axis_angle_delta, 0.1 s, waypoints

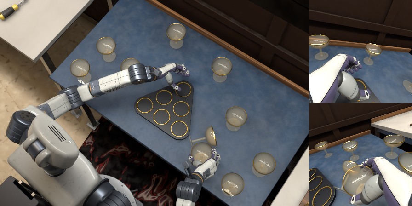R 474 -296 853, 43 60 -67, 82 -58 0, 79, tips 15 1 125, 22 98 125, 4 93 125, -12 89 122, -28 91 108. L 675 -31 867, 16 -73 -66, -98 -22 0, 61, tips 15 -9 124, 21 -85 126, 4 -85 125, -12 -86 122, -27 -88 109. Base. Camera 39 -521 2560, 26 28 -92, 65 -76 -5

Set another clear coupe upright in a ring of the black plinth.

right position: 0.0 0.0 1.2; rotation: -0.24 -0.74 0.63 0.4; gripper: 6.4; thumb: 0.0 1.1 0.1; index: -0.1 -1.2 0.1; middle: 0.0 -0.2 0.0; ring: 0.0 0.0 0.0; little: 0.0 0.0 0.0
left position: 0.5 0.4 0.2; rotation: 0.81 0.53 0.26 0.5; gripper: 9.6; thumb: 0.0 2.0 -0.1; index: 0.0 -1.8 -0.1; middle: 0.0 -2.0 0.0; ring: 0.0 -2.0 0.0; little: -0.1 -1.6 -0.7
base: -0.1 0.0 0.0
